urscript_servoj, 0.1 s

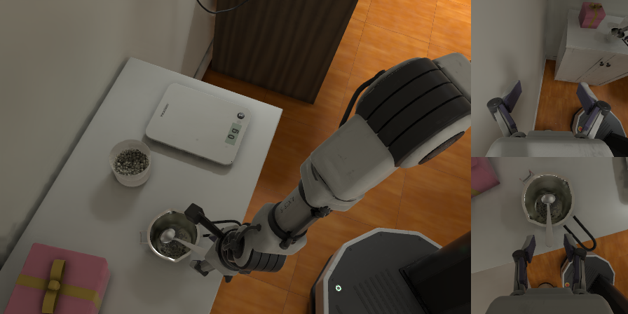R joints 110 -6 89 -61 -22 -57, 621 -278 89, 20 -35 -92, -86 -51 1, 53. L joints 138 38 112 86 -22 28, 604 315 284, 59 -52 -62, -63 -77 4, 96. Torso joints 760. Camera 764 -58 963, -29 -39 -88, -90 43 10
servoj([1.9196, -0.1083, 1.5481, -1.0688, -0.3902, -0.9989]) # right
rq_move(115) # right
servoj([2.4137, 0.6600, 1.9483, 1.4990, -0.3789, 0.4841]) # left
rq_move(0) # left
set_torso([0.760])

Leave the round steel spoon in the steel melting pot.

servoj([1.9306, -0.1151, 1.5617, -1.0796, -0.3911, -0.9816]) # right
